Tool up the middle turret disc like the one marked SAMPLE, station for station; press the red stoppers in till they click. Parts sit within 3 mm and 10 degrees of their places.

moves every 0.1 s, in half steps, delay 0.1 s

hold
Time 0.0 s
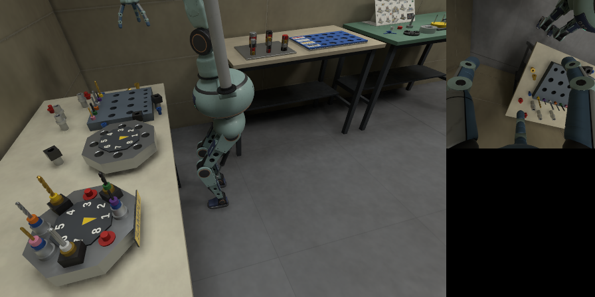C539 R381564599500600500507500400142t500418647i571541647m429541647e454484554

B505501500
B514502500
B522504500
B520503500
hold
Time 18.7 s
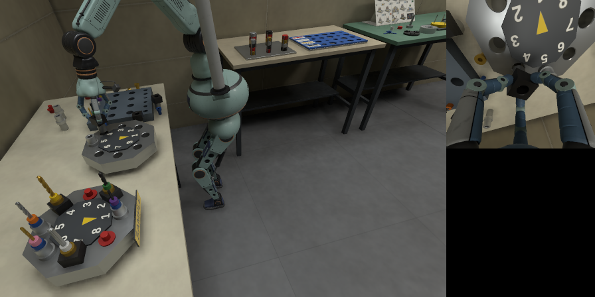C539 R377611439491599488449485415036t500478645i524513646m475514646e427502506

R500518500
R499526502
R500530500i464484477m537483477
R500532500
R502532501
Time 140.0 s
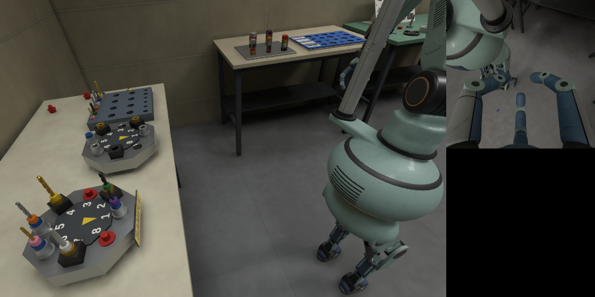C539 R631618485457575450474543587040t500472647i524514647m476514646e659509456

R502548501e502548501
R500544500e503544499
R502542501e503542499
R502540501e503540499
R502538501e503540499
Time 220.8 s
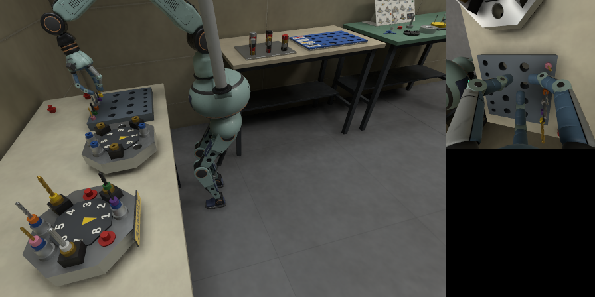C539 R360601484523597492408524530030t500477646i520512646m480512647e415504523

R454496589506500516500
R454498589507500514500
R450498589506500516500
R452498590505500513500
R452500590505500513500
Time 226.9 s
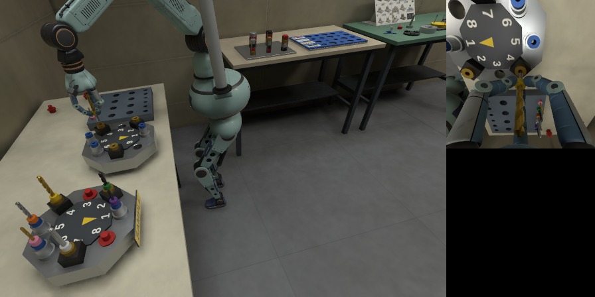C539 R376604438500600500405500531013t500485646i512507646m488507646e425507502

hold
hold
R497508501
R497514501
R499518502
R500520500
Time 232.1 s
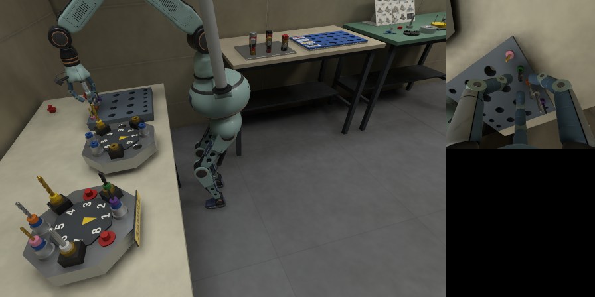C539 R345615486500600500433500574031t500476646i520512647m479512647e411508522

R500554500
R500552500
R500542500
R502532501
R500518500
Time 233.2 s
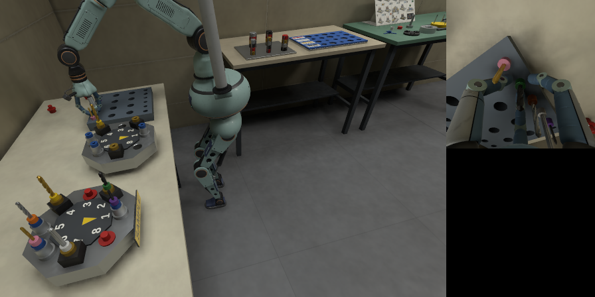C539 R345631487500600500433500574028t500478646i519511647m481511647e406514519

Rt500504500i496498500m504498500
R501498498t500504500i496498500m504498500
Rt500504500i496498500m504498500
Rt500504500i496497500m504498500
Rt500504500i499500500m501500500
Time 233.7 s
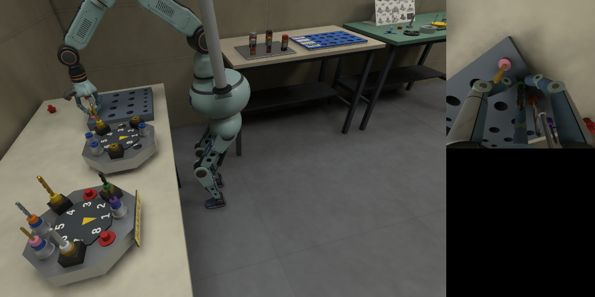C539 R345631486500600500433500574016t500484646i514508647m486508647e406514519

R498496499t500504499i494496497m506496497
R500480500t500511494i484491490m516491490
R500458500t500518489i475485482m525485482
R503442499t500519488i474485481m526485481
R511438494m525486482
R537438477
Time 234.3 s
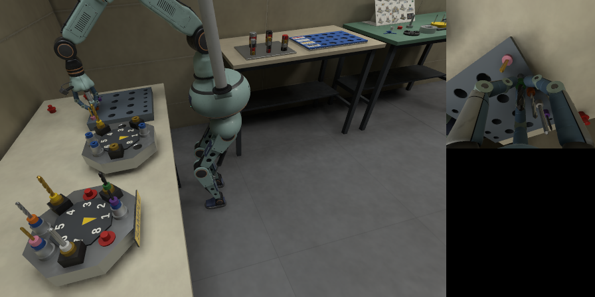C539 R345623486500600500433500574012t500486646i512507646m487507646e409510520

R563440459
R581450449
R587462446
R587470446
R589474442
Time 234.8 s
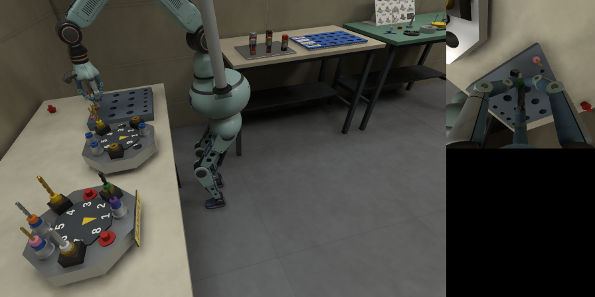C539 R362608476499600500433500574012t500486645i512508646m487507646e422500520

R591478443
R591482443499502497500
R591484443
R591486443
R591488443
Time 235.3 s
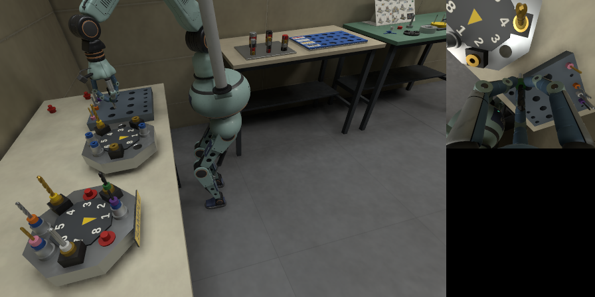C539 R386603460499600500434500575012t500486645i512508646m487507646e434494518

R586494443
R570504453
R550514468
R525516485
R506512496m525487483
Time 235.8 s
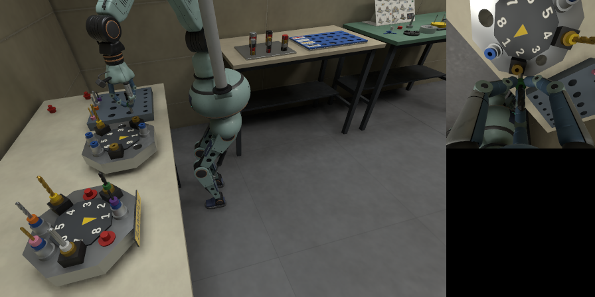C539 R407602447500600500434500575012t500486645i512508646m487507646e441494513

R500506500
hold
R500500500
hold
hold
R498506499501500503500
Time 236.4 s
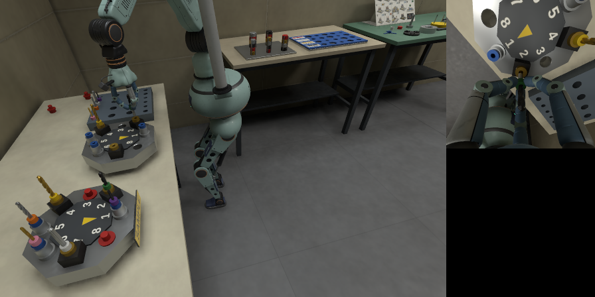C539 R408604446500600500434500575012t500486645i512508646m487507646e440494512

R498512499
R498516499
R497520501
R499526502
R500528500
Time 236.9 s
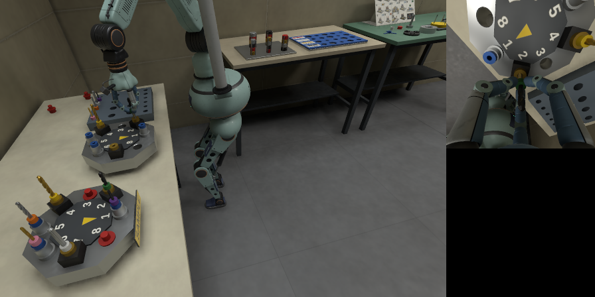C539 R407608446499600500434499575012t500486645i512508646m487507646e439495511

R500530500
R500528500
R500516500t500517490m526488483
R500504500
hold
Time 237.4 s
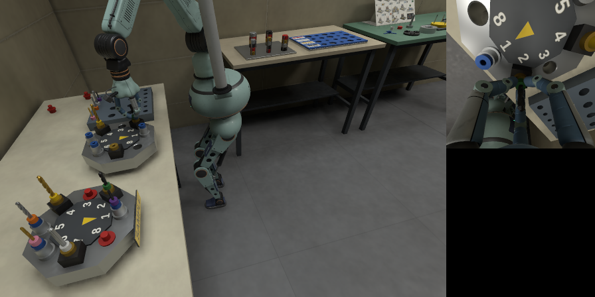C539 R407614446499600500434499575012t500486645i512508646m487507646e438497508

hold
Rt500509495i487492492m514493492
Rt500501500i499500500m501500500
Rt500498500i502501500m498501500
Rt500496500i503502500m497502500
Rt500493500i506503500m494504500
Rt500492500i507504500m493504500
Rt500495501i505502501m495503501
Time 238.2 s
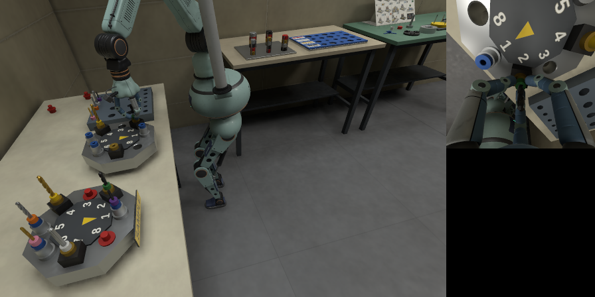C539 R407614446499600500434499575020t500481646i516509646m484509646e438497508

Ri502501500
R500486500
R500462500
R497434501
R495412506
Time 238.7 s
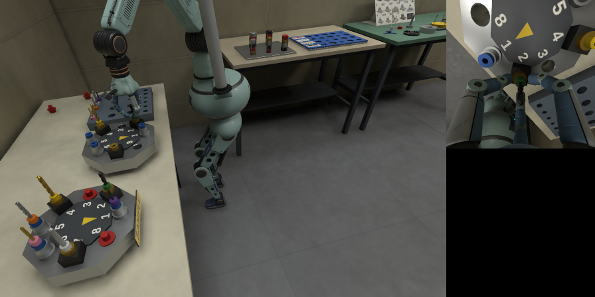C539 R407612446499600500434499575031t500476646i520512646m479512647e439496509

R486402511
R476402518
R462410529500502500500
R448424542
R434450553503504499500
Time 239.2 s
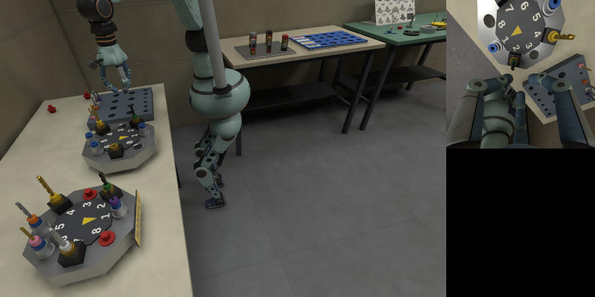C539 R402586450499600499434500575031t500476646i520512646m479512647e443490521

R421480560503506499500
R416506562
R418524563500504500500
R422534563500506500500
R423540561502506501500
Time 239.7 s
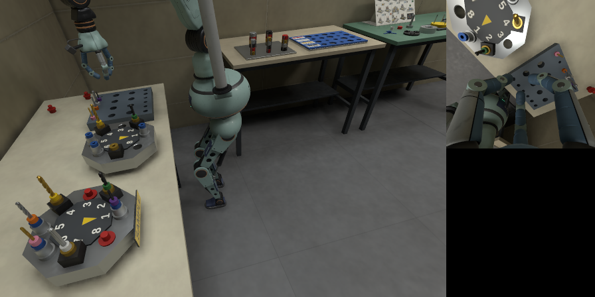C539 R381581466500600499437500578031t500476646i520512646m479512647e439490526

R424544559502506501500
R424544559
R422546559501504503500
R425546558501506503500
R427548557
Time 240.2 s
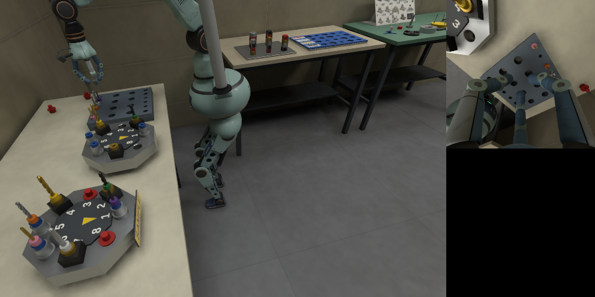C539 R360593483500600500441500581031t500476646i520512646m479512647e427495527

R427552557500504500500
R438550548
R455544534
R476534519
R490522507
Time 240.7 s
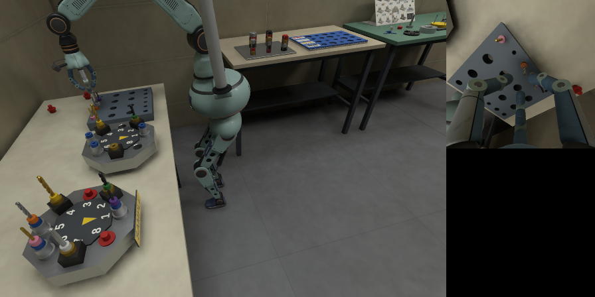C539 R343606497501600500444501583031t500476646i520512646m479512647e414503528

R497512501
hold
hold
hold
hold
R501520498
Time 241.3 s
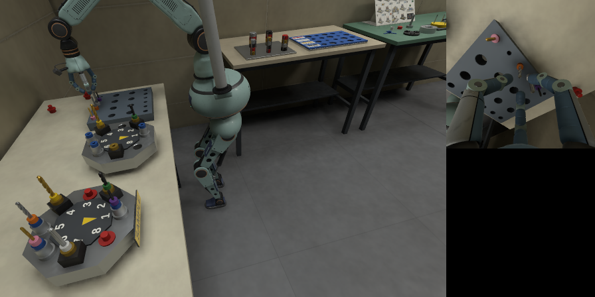C539 R342609498500600500443500582031t500476646i520512646m479512647e412505528

R503540497
R501554498
R500558500
R500560500
R500558500
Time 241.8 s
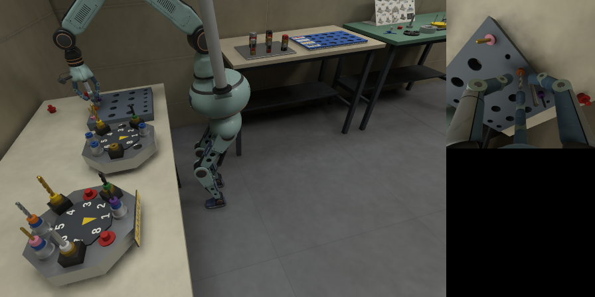C539 R342620498500600500443500582031t500476646i520512646m479512647e409508526

R500550500
R500538500
R500520500
R500506500
hold
